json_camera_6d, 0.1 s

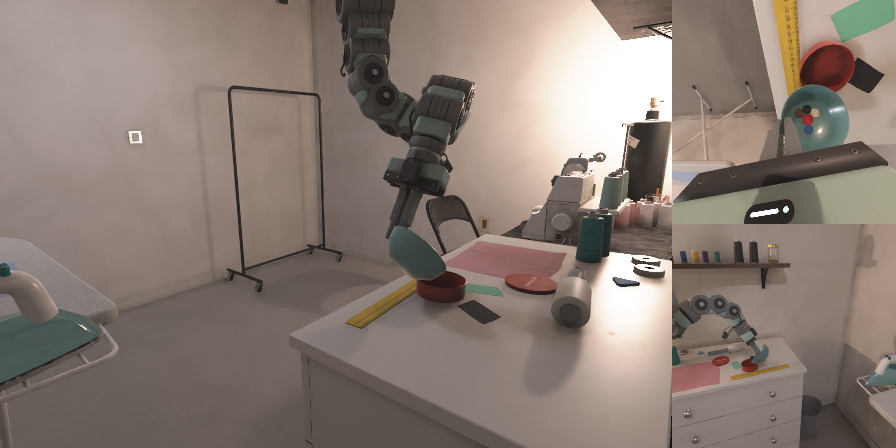R 113 22 729, -35 94 -7, 80 26 -54, 5. Base. Camera 296, -2 -98 -22
{"arm": {"position": [0.113, 0.022, 0.729], "rotation": [0.490, 0.241, 0.838, 0.800, 0.256, -0.542], "gripper": 0.005}, "base": [0.000, 0.000, 0.000]}

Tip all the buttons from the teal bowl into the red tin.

{"arm": {"position": [0.122, 0.017, 0.730], "rotation": [0.408, 0.377, 0.832, 0.777, 0.335, -0.533], "gripper": 0.000}, "base": [0.000, 0.000, 0.000]}
